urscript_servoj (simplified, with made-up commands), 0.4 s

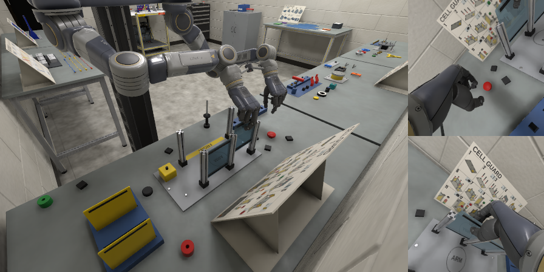R joints -18 77 -84 59 34 -83 80, 554 157 181, 9 -6 -99, 100 -3 9, 0, tips 15 38 124, 24 51 126, 6 52 125, -10 43 56, -22 42 51. L joints 75 42 -57 89 55 -78 -29, 492 398 133, 1 0 -100, -95 31 -1, 20, tips 15 -23 124, 15 -72 126, 7 -43 74, -10 -40 66, -22 -39 60. Torso joints 631. Base. Camera 875 -306 568, -60 50 -63, 64 77 0
right: servoj([-0.3063, 1.3464, -1.4678, 1.0284, 0.5867, -1.4450, 1.4011])
right: rq_move(255)
right: set_thumb([0.015, 0.038, 0.124])
right: set_index([0.024, 0.051, 0.126])
right: set_middle([0.006, 0.052, 0.125])
right: set_ring([-0.010, 0.043, 0.056])
right: set_little([-0.022, 0.042, 0.051])
left: servoj([1.3152, 0.7313, -0.9914, 1.5522, 0.9561, -1.3530, -0.5047])
left: rq_move(203)
left: set_thumb([0.015, -0.023, 0.124])
left: set_index([0.015, -0.072, 0.126])
left: set_middle([0.007, -0.043, 0.074])
left: set_ring([-0.010, -0.040, 0.066])
left: set_little([-0.022, -0.039, 0.060])
set_torso([0.631])
set_base([0.000, 0.000, 0.0000])

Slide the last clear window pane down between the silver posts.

right: servoj([-0.3202, 1.2725, -1.5035, 0.9793, 0.5367, -1.3674, 1.4426])
right: set_thumb([0.017, 0.055, 0.118])
right: set_index([0.021, 0.042, 0.122])
right: set_middle([0.005, 0.045, 0.121])
right: set_little([-0.021, 0.042, 0.051])
left: rq_move(202)
left: set_thumb([0.015, -0.022, 0.124])
left: set_index([0.015, -0.071, 0.126])
